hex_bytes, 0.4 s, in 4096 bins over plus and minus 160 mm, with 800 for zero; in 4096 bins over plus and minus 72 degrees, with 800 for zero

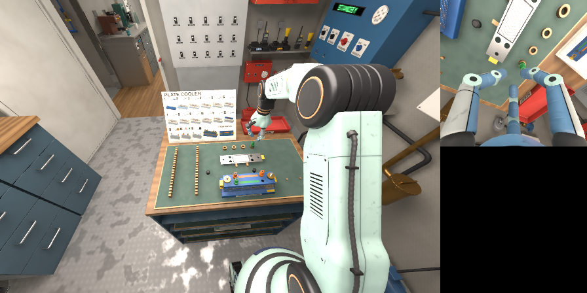R 191 534 543, 0 100 1, -14 -1 99, 28, tips 0 -22 147, 19 11 146, -19 11 146. Base. Head -5 49. Camera 680, 0 75 66, 100 0 0

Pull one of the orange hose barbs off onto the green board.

8CC3667E2809802749CBC800800800800800800800800800800800800800800
